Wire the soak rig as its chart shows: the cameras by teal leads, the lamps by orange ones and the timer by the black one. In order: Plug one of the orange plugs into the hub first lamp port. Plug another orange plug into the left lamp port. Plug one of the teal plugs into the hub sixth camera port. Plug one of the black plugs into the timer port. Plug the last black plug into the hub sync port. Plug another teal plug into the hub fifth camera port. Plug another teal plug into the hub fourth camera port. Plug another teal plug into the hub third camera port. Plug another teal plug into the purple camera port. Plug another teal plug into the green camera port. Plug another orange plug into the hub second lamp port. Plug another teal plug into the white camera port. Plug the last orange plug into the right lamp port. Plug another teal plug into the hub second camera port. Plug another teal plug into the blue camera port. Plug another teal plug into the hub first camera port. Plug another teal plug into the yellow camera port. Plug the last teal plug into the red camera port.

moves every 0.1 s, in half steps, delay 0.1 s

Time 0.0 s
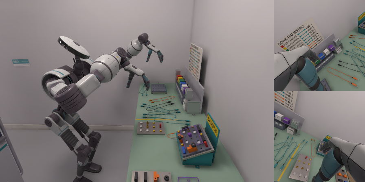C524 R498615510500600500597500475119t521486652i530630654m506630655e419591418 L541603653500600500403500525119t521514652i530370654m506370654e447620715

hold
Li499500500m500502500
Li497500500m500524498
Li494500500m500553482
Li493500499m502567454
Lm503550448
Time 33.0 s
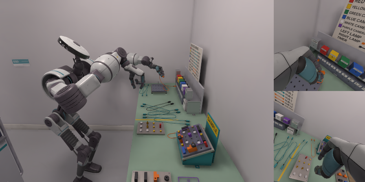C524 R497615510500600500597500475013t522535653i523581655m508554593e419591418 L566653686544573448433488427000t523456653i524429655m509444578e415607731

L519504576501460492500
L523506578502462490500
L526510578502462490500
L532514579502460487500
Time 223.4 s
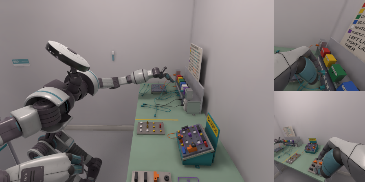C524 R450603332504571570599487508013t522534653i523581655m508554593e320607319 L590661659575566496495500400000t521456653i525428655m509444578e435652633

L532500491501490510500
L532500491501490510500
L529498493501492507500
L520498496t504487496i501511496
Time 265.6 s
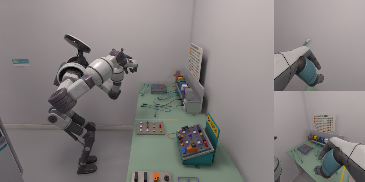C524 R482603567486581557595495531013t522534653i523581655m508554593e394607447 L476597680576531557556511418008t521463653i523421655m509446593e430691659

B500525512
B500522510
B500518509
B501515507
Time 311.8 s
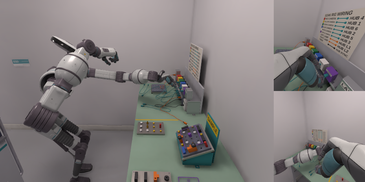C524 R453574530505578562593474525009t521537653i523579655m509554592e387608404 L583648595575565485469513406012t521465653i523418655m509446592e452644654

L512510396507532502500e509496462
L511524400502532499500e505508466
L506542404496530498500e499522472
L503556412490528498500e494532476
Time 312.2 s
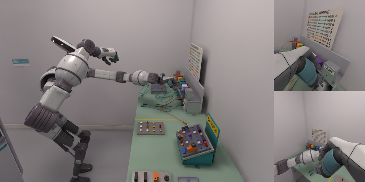C524 R453574530505578562593474525009t521537653i523579655m509554592e388608404 L585650574569567472450517415012t521465653i523418655m509446592e454642646

L500564418486526499500e490540480
L496574426483524499500e488546484
L495582430482522500500e487550482
L493588434480520502500e483552483
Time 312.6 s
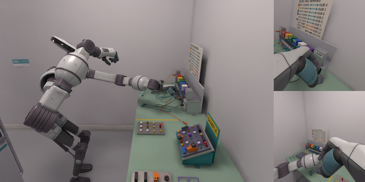C524 R453575530505578562593474525009t521537653i523579655m509554592e387608404 L585663556563563455436510424012t521465653i523418655m509446592e453649641

L491590439480520502500e483552483
L491594444482518500500e481550482
L492588451484516500500e483544480
L493574461489512502500
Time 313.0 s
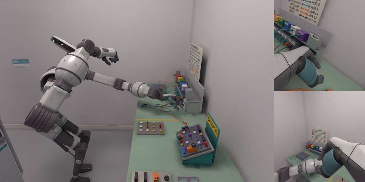C524 R453574530505578562593474525009t521537653i523579655m509554592e387608404 L583681543556557440426501432012t521465653i523418655m509446592e450658637

L493558474491508502500
L495540483
L498526491497502500500
hold
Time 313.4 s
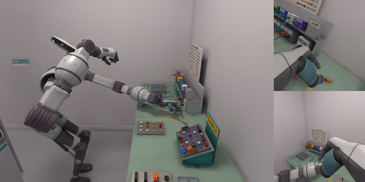C524 R453575530505578562593474525009t521537653i523579655m509554592e387608404 L582691538552555434423497436012t521465653i523418655m509446592e448664633

hold
hold
hold
L516508475498506501500
L530516452498512501500e515476444
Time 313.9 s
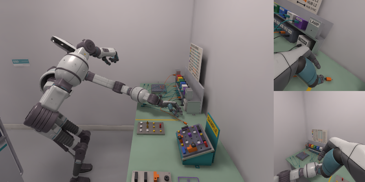C524 R453575530505578562593474525009t521537653i523579655m509554592e387608404 L582692538552554434423496437012t521465653i523418655m509446592e447665633

L536522439498514501500e517462429
L532526445500512500500e518454433
L521526463e513464451
L510526484500502500500e506482471
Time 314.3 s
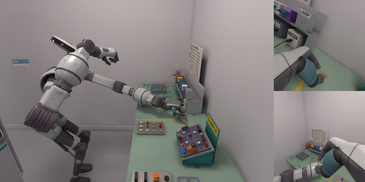C524 R453575530505578562593474525009t521537653i523579655m509554592e387608404 L588696527545554429418495444012t521465653i523418655m509446592e450659620

L503528497e501494486
L503524500e499494490
L501516502500500500500
hold
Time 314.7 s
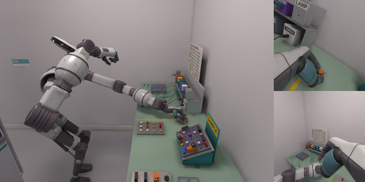C524 R453574530505578562593474525009t521537653i523579655m509554592e387608404 L590701525545554429417495444012t521465653i523418655m509446592e451656616

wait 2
Lt500499500i500501500
Lt500496500i500504500
Le503492500
Li500504500
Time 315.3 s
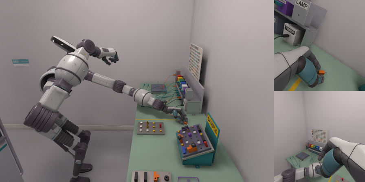C524 R453574530505578562593474525009t521537653i523579655m509554592e387608404 L590702525545554429417496445011t522464653i523419655m509446592e451656616

Lt499497500i500505500
Lt499497500
Lt499496500i500505500
L502504499t499496500i500505500
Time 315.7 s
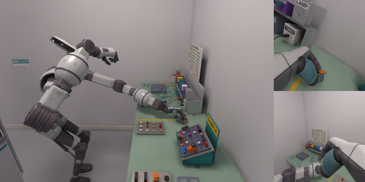C524 R453574530505578562593474525009t521537653i523579655m509554592e387608404 L590702525545554428417496445005t522461653i524424655m509446592e452655616

Lt499496500i501505500
Lt499496500i501506500
Lt499497499i501504499
Lt499492497i501509497m500500497
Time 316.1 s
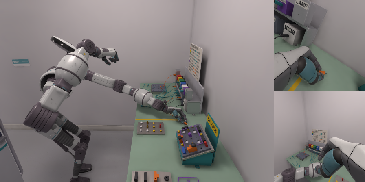C524 R453574530505578562593474525009t521537653i523579655m509554592e387608404 L590702525545554428417495445001t523458654i524427656m509446592e452655616

Lt500487495i502513494m500501496
Lt500486495i502513495
Lt500485495i502513495m500500496
Lt500486496m500500496
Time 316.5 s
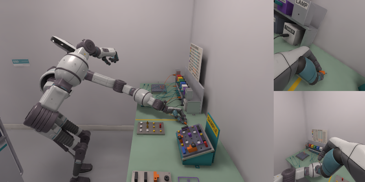C524 R453574530505578562593474525009t521537653i523579655m509554592e387608404 L590702525545554428417495445000t523457653i524429655m509447589e452655616

Lm500500496
Lm500500496
hold
Lm500500496
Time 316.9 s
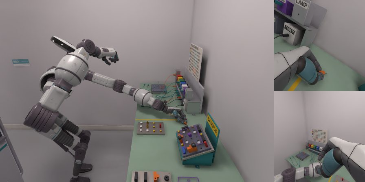C524 R453574530505578562593474525009t521537653i523579655m509554592e387608404 L590702525545554428417495445000t523457653i524429654m509447584e452655616

hold
Lm500499497
hold
hold
L498492504m500499499
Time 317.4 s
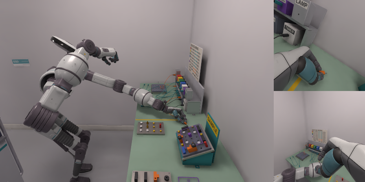C524 R453574530505578562593474525009t521537653i523579655m509554592e387608404 L590702525545554428417495445000t523457653i524429654m509446580e452655616

L494478508e508484527
L489456515t500488497i502511497m500499499e511478549
L482436522500498497500t501489497i502510497e512476562
L473420529500494497500t501491498i502509498e507482574
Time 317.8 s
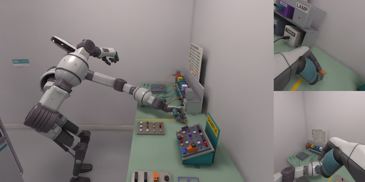C524 R453575530505578562593474525009t521537653i523579655m509554592e387608404 L589697526545554429417496444000t522457653i524429655m509444579e453652621

L464404535500488494500t501490497i501511496e504480577
L455404537502482493500t501489497i501513496e500486572
L448408538504478489500t502487496i502514495e499486562
L445418538505470488500t502486496e496494544
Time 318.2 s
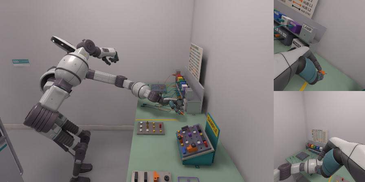C524 R453574530505578562593474525009t521537653i523579655m509554592e387608404 L582680533553552433422499437000t522457653i524429655m509444579e453649636

L444426539504466486500i502514495e497496530
L448442538504462489500i502514495e498500510
L455452542503460492500e502498499
L463462546500460497500e502498490
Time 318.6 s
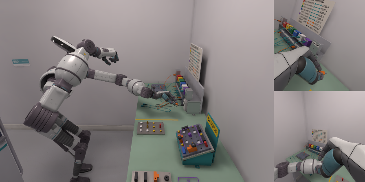C524 R453574530505578562593474525009t521537653i523579655m509554592e387608404 L571665542571549449438507422000t522456653i524429655m509444579e453648643

L471468555497458503500e502498487
L483472563492460507500e502496490
L494476569489462509500e502496493
L511484576484464512500e502496496
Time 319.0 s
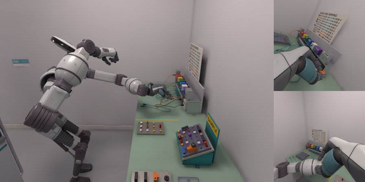C524 R453574530505578562593474525009t521537653i523579655m509554592e387608404 L565658554582548469462505408000t522456653i524429655m509444579e453648642

L528492577479466513500e502496493
L553504573478470514500e504496480
L571516563479474513500e506492468
L574524542484480509500e508490458
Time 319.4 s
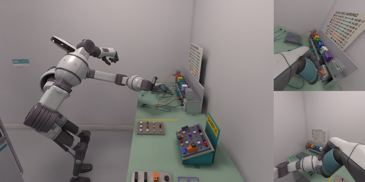C524 R453574530505578562593474525009t521537653i523579655m509554592e387608404 L570656569584551481484490402000t522456653i524429655m509444579e453647641

L565524520490486504500e509488455
L548520506496492501500
L531512502
L516506500
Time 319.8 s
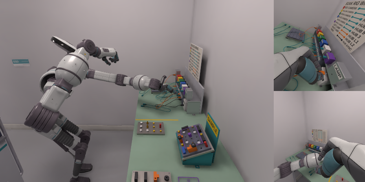C524 R453575530505578562593474525009t521537653i523579655m509554592e388608404 L583660576583553485495481402000t522456653i524429655m509444579e455645633

hold
Lt503491497i502510497
Lt503494498i501506498
hold
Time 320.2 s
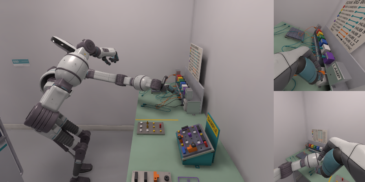C524 R453574530505578562593474525009t521537653i523579655m509554592e388608404 L585661576583553486495481402000t522456653i524429655m509444579e455645631

Lt501494498m500500501
hold
L502502499500498500500
L509504495499498498500
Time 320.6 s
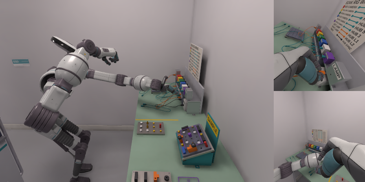C524 R453575530505578562593474525009t521537653i523579655m509554592e388608404 L585661576583553486495481402001t523457653i524428655m509444579e455645631

L516504491500496497500
L520504493500496497500
L519504494500496497500t501493498i501507498
L517502495t501493499
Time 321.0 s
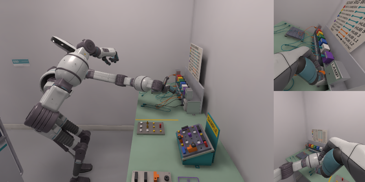C524 R453575530505578562593474525009t521537653i523579655m509554592e388608404 L588662574584552487497481402001t523457653i524428655m509444579e456644626

L512500495500498497500
Li501506498
hold
hold
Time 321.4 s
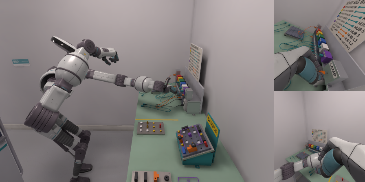C524 R453575530505578562593474525009t521537653i523579655m509554592e388608404 L591662574585551489498481402000t523457653i524428655m509444579e456643623

L504502502500502500500
L505504503
L508506503498502501500
L507506502
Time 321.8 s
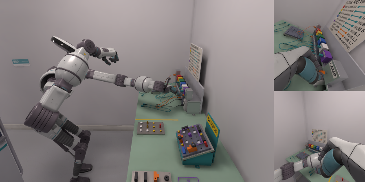C524 R453575530505578562593474525009t521537653i523579655m509554592e388608404 L591663574585551488498481402000t523457653i524428655m509444579e456643623

L507504502e503488500
L506504500e504482499
L506500500i501508498e504480499
L504502499i501507498e503486500
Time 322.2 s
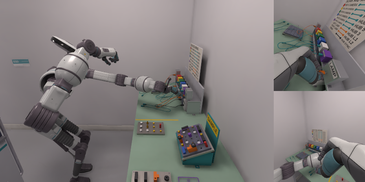C524 R453574530505578562593474525009t521537653i523579655m509554592e387608404 L593663575585551487497480402000t523457653i524428655m509444579e456641623

hold
Lt501493498i501508498
L503500500t501492497i501509497
Lt501490497i501511497m500500499
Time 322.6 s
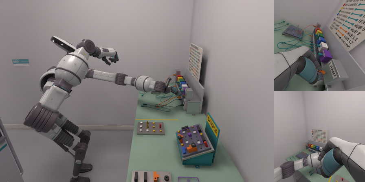C524 R453574530505578562593474525009t521537653i523579655m509554592e387608404 L593664574585551487497480402000t523457653i524428655m509444579e457639623

Lt501489497i502512496
Lt502487496i502514495
L503500497t502485496i503515495
L507500496t502485495e503486492
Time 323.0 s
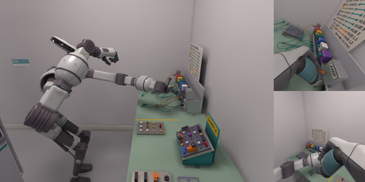C524 R453574530505578562593474525009t521537653i523579655m509554592e387608404 L593664575585551487497480402000t522456653i524429655m509444579e457639623

L510500496e506480489
L513500497e505478488
L510504496e505486488
hold
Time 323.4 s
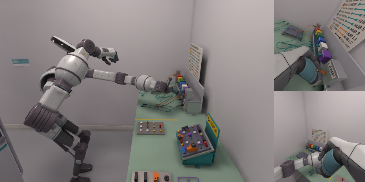C524 R453574530505578562593474525009t521537653i523579655m509554592e387608404 L594664574585551487497480402000t523456653i525428655m509444579e457637621

hold
hold
Lt502487496
L504502499t501494498i501507498
L501500502t500501500i500500501e502492506
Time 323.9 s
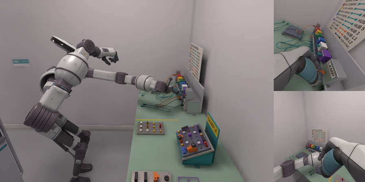C524 R453574530505578562593474525009t521537653i523579655m509554592e387608404 L594663574585551488497480402000t523455653i525428655m509444579e458636621

Li500499500e502490506
hold
Lt500501500i500500499
L497502500i500499500
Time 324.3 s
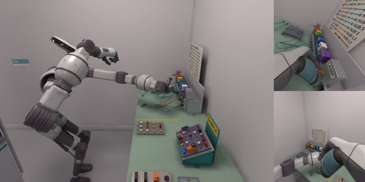C524 R453575530505578562593474525009t521537653i523579655m509554592e387608404 L595663574585551487497480402001t522457653i525426656m509444579e458634622

L489504502t500503500i499497500
L479508503t499499500i499501499m500501514
L480508502t499496500i499502499
L487506501i500502499m500501512
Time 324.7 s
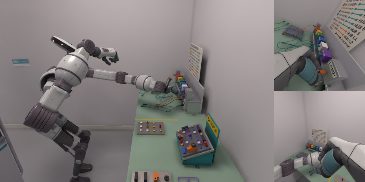C524 R453575530505578562593474525009t521537653i523579655m509554592e387608404 L592664574585551487497480402004t522459653i524424655m509445581e458636625

L494502500t500496500
Lt500496500i500499500
Lt500496500
Lt500496500i500498500
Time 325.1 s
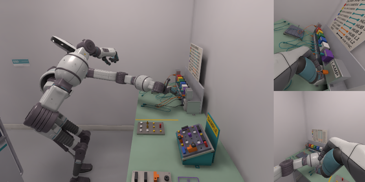C524 R453575530505578562593474525009t521537653i523579655m509554592e387608404 L591665574585551487497480402000t522454653i524426654m509446593e457637626

Lt500499499i500501499
L501500502t501495498i501507499m500500497
Lt501491497i502510498m500501496
Lt501491497i501509498
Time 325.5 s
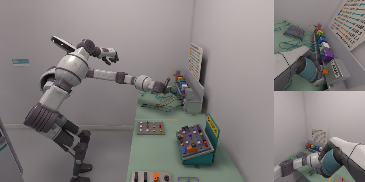C524 R453575530505578562593474525009t521537653i523579655m509554592e387608404 L591665574585551487497480402000t522452653i524427654m509446592e457637626

Lm500500496
L504500499m500500496
L509500498t501491497m500500496
L513500497m500500496
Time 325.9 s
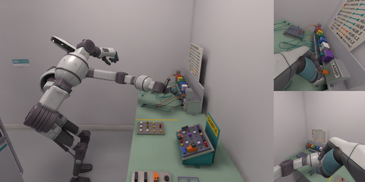C524 R453574530505578562593474525009t521537653i523579655m509554592e387608404 L591665574585551487497480402000t522451652i524429654m509446587e457637626

L517500495m500500496
L520500496
L520502496m500500497
hold
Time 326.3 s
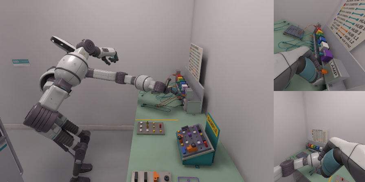C524 R452574530505578562593474525009t521537653i523579655m509554592e387608404 L592665574585551488498480402000t519450652i524428654m509446582e457636623

Lt503494499i501507498m500499498
Lt503498500i501504499m500498500
Lm500499502
hold
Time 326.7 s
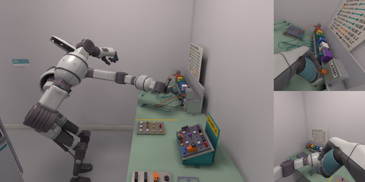C524 R452574530505578562593474525009t521537653i523579655m509554592e387608404 L592664574585551488498480402000t519450652i524428654m509445580e458636623

Lm500501503
hold
L507502499t502498499i500503499m500500502
L501502502t502503500i500499500m500501504
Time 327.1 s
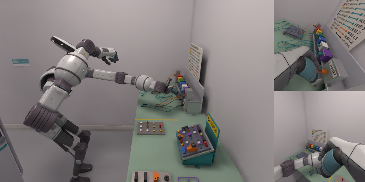C524 R453574530505578562593474525009t521537653i523579655m509554592e387608404 L593664574585551488498480402000t520451652i524428654m509446583e458636622

L498500501t501509501i499495501m500502505
Lt501511501i499493501m500502506
Lt501510501
Lt501505500m500500503
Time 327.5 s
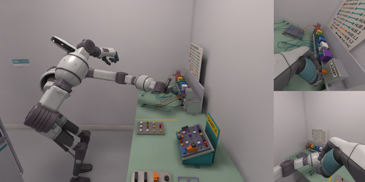C524 R453575530505578562593474525009t521537653i523579655m509554592e387608404 L593665574585551487497480402002t521458653i524424655m509448588e458636623

Lt500501500m500499502
hold
Lm500499501
Lm500499501
hold
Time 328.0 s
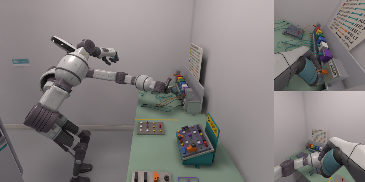C524 R453575530505578562593474525009t521537653i523579655m509554592e387608404 L593664574585551487497480402008t521463653i523421655m509447592e458636623

Lt500501500i500499500
L494492502t500503500i500498500
L486482505
L477470507e504490531
L468464512e501486547
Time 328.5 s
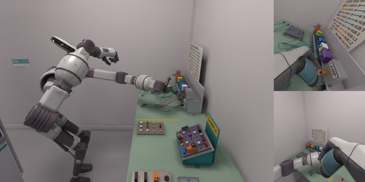C524 R453575530505578562593474525009t521537653i523579655m509554592e387608404 L591662574585551487497480402012t521465653i523419655m509446593e458636625

L450464525501506502500
L432468541501512504500
L417470554501516504500
L411470560500518506500e468532627
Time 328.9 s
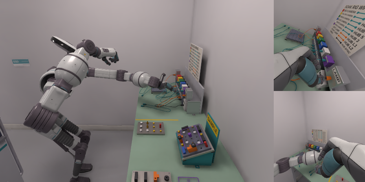C524 R453575530505578563593474525009t521537653i523579655m509554592e387608404 L580655580584552483492481402012t521466653i523419655m509446593e457635640

L410468561500518506500
L411466562500520506500
L414464563501520504500
L415466567501520504500e450496613
